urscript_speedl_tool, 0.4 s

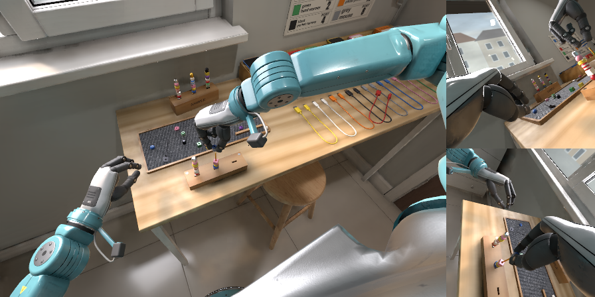R -22 402 309, 0 100 0, -94 0 35, 1, tips 15 34 125, 16 57 127, 6 44 67. L -223 468 280, 32 59 74, 0 79 -62, 2, tips 15 -38 124, 21 -55 125, 4 -56 125. Base. Camera 523, 0 80 60, 100 0 0

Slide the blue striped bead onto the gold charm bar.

speedl(in_tool([-0.001, -0.003, 0.011, 0.00, 0.00, 0.00]), a=5) # right
rq_move(255) # right
set_thumb([0.000, 0.000, 0.000]) # right
set_index([0.000, 0.000, 0.000]) # right
set_middle([0.000, 0.000, 0.000]) # right
speedl(in_tool([0.000, 0.000, 0.000, 0.00, 0.00, 0.00]), a=5) # left
rq_move(249) # left
set_thumb([0.000, 0.000, 0.000]) # left
set_index([0.000, 0.000, 0.000]) # left
set_middle([0.000, 0.000, 0.000]) # left
set_base([0.000, 0.000, 0.000])
